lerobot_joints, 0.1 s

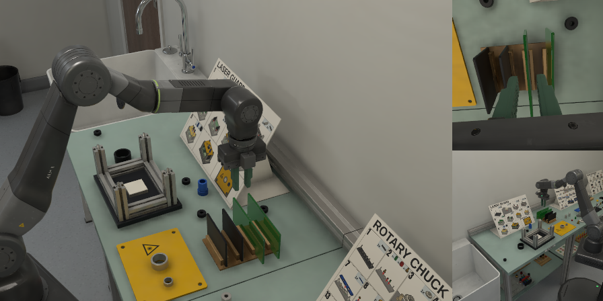R joints 19 42 62 0 76 -87, 599 -250 1050, 0 1 -100, 93 -37 -1, 22. Torso joints 477. Base. Camera -224 -1004 1923, 59 58 -57, 69 -72 -1
{"j1.pos": 18.7, "j2.pos": 42.2, "j3.pos": 61.6, "j4.pos": 0.3, "j5.pos": 76.4, "j6.pos": -86.9, "grip.pos": 20, "t1.pos": 476.8, "forward.pos": 0.0, "left.pos": 0.0, "turn_left.pos": 0.0}

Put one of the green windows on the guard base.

{"j1.pos": 22.5, "j2.pos": 45.3, "j3.pos": 57.0, "j4.pos": 0.0, "j5.pos": 77.6, "j6.pos": -90.1, "grip.pos": 20, "t1.pos": 476.8, "forward.pos": 0.0, "left.pos": 0.0, "turn_left.pos": 0.0}
